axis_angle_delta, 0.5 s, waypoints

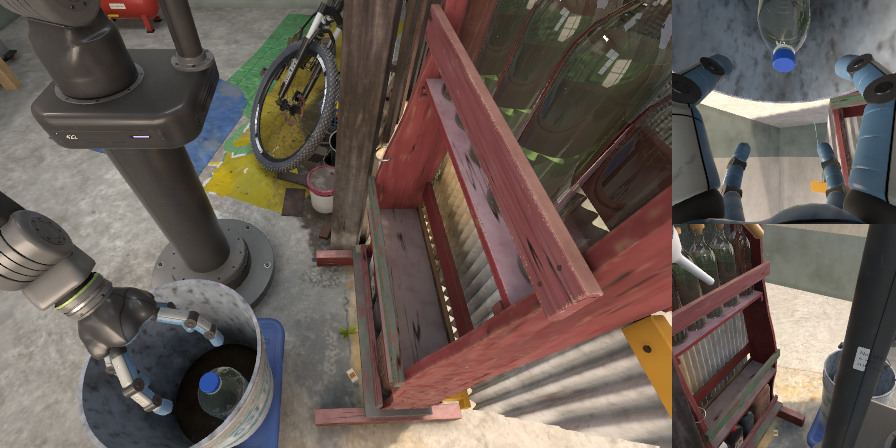R 521 215 251, 32 51 -80, -31 85 42, 128, tips 0 -72 147, 72 0 147, 0 72 146, -72 0 147. Camera 655 445 784, -59 4 -80, 4 100 2

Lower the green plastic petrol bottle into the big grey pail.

position: -0.5 -0.6 3.3; rotation: 0.45 0.62 0.64 0.3; gripper: 12.8; thumb: 0.0 0.0 0.0; index: 0.0 0.0 0.0; middle: 0.0 0.1 0.0; ring: 0.0 0.0 0.0
